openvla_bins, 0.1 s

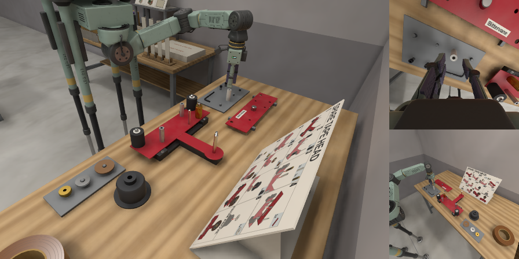R 159 -212 975, -5 79 61, -22 58 -78, 38. Base. Camera 522, 5 -79 -61

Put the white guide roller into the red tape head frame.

128 130 130 128 128 128 80 128 128 128
